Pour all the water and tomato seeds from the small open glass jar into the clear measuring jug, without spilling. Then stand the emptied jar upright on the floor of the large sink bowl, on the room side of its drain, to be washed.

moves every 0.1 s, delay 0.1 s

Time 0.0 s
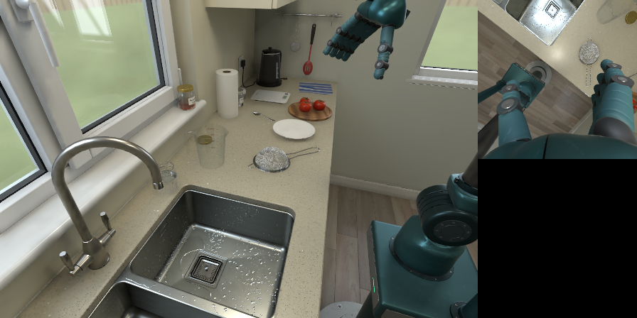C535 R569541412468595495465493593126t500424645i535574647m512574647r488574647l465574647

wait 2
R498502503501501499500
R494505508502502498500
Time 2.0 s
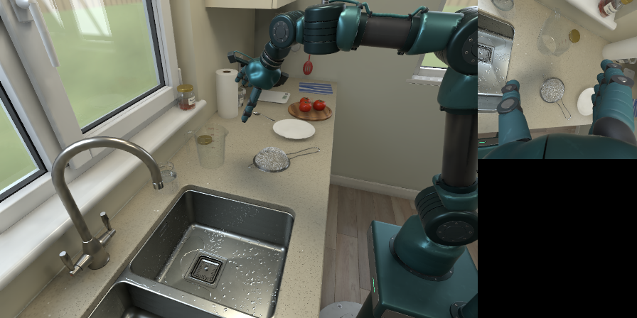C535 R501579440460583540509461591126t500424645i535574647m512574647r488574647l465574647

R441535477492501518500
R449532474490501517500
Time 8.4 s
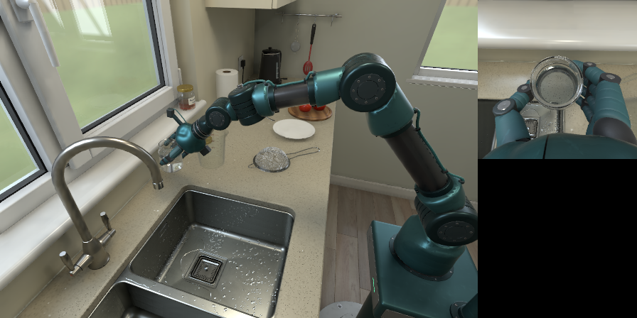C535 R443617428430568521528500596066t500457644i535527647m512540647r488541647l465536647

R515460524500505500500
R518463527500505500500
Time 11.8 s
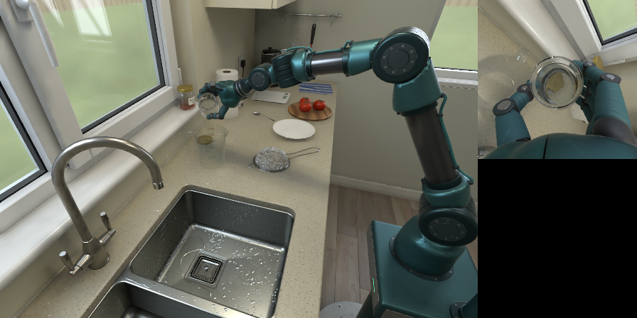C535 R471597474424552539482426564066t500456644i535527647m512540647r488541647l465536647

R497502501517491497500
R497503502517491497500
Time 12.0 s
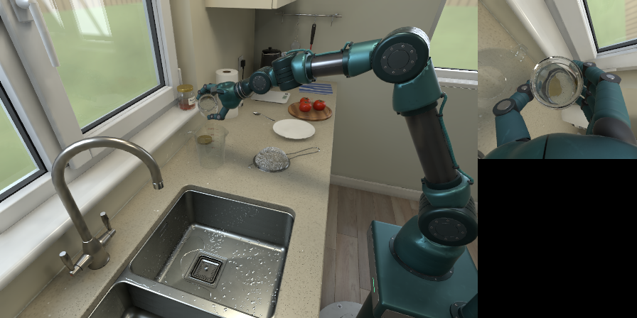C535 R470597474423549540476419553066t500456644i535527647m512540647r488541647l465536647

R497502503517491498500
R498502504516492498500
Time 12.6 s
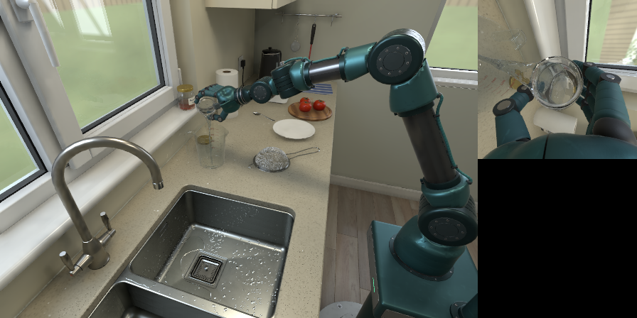C535 R468598476418538542466408518066t500456644i535527647m512540647r488541647l465536647

R499500499516494498500
R498501497515494497500
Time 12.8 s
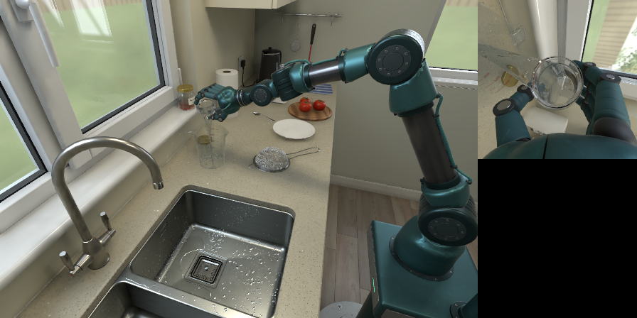C535 R468598476417535543465407509066t500456644i535527647m512540647r488541647l465536647

R499500497515495497500
R499500496516495498500
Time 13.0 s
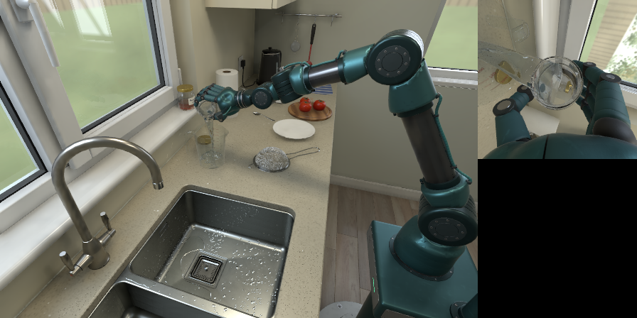C535 R468598475416533543463407497066t500456644i535527647m512540647r488541647l465536647

R499501495516495498500
R499502494516496497500
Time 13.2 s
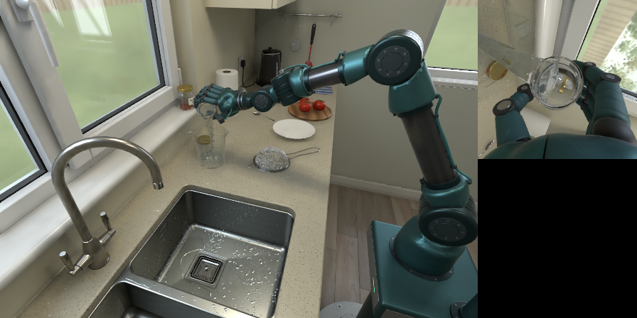C535 R467598475415529544462409485066t500456644i535527647m512540647r488541647l465536647

R500501493517496496500
R500502493518496496500
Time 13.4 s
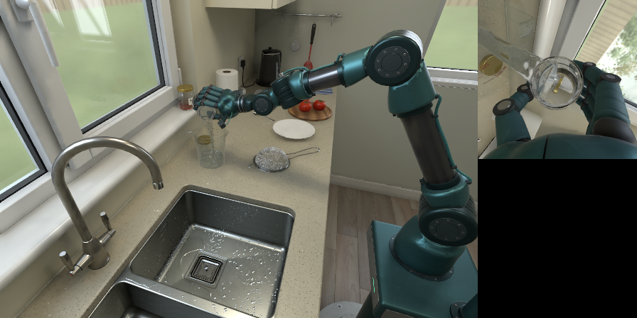C535 R467598473414526545460412474066t500456644i535527647m512540647r488541647l465536647

R500502493518496496500
R500503492518496496500
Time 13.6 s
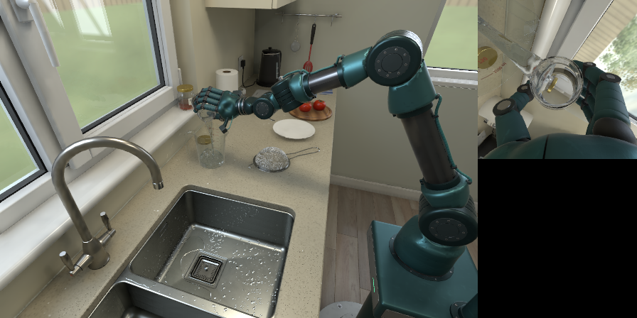C535 R467599472414522545459418461066t500456644i535527647m512540647r488541647l465536647

R501502492518496495500
R501502492518497495500
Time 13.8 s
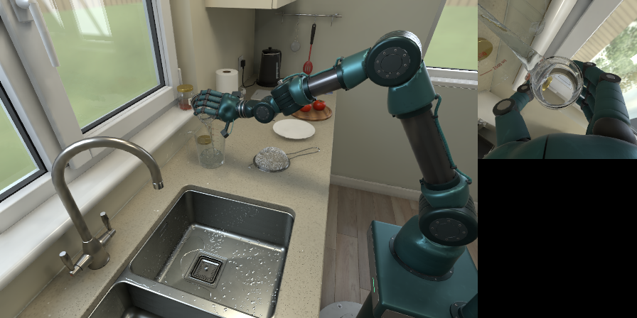C535 R467599470413519545457425450066t500456644i535527647m512540647r488541647l465536647

R501501493516497495500
R501501494514498496500
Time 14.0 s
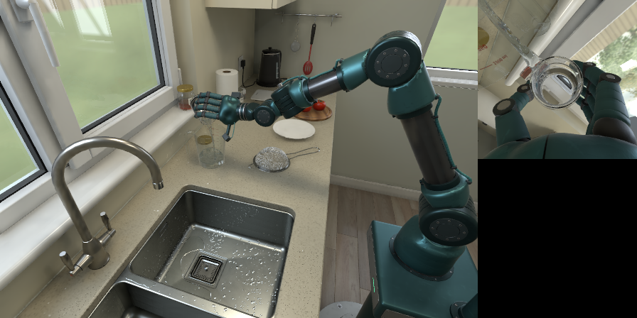C535 R467599468413516546456434440066t500456644i535527647m512540647r488541647l465536647

R501500496510498497500
R500500497506499498500
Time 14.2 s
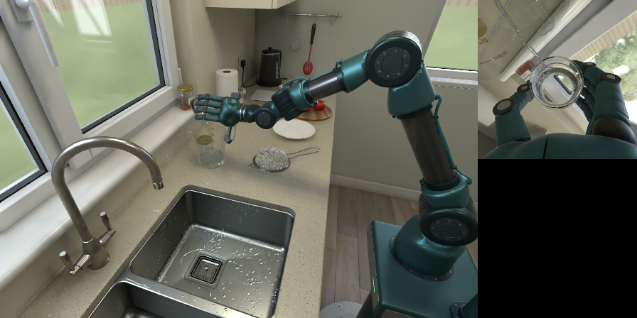C535 R468600467412515546455441433066t500456644i535527647m512540647r488541647l465536647

hold
hold
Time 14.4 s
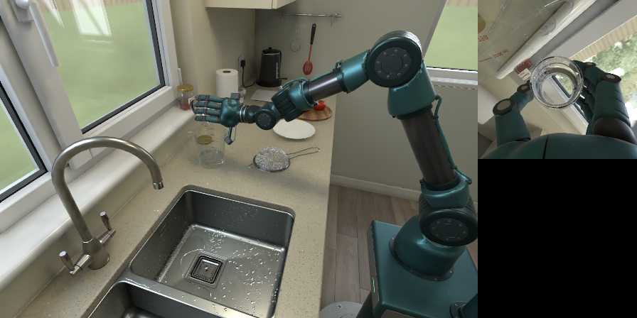C535 R468600467412514546455444431066t500456644i535527647m512540647r488541647l465536647

hold
hold
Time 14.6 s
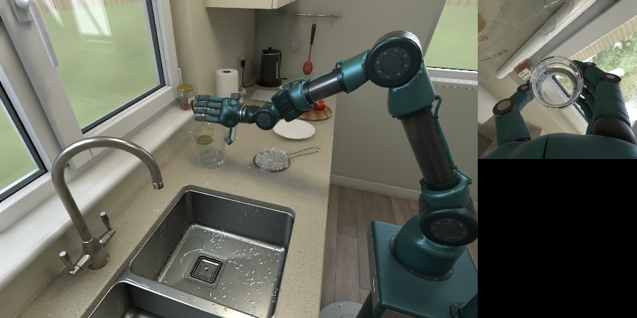C535 R468600467412514546455444431066t500456644i535527647m512540647r488541647l465536647

hold
hold
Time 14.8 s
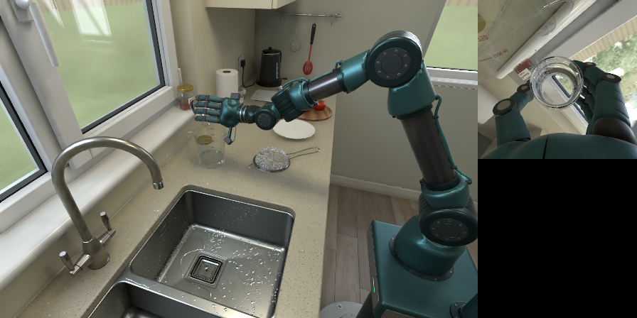C535 R468600467412514546455444431066t500456644i535527647m512540647r488541647l465536647

hold
hold
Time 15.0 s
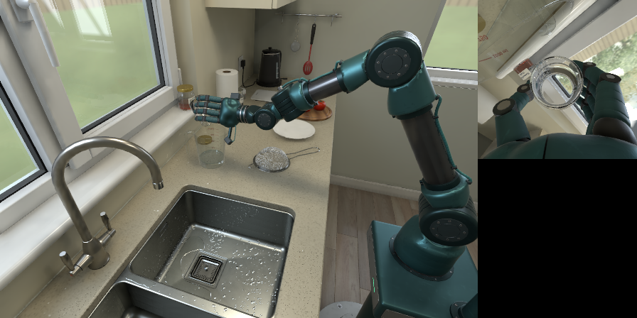C535 R468600467412514546455443431066t500456644i535527647m512540647r488541647l465536647

hold
hold
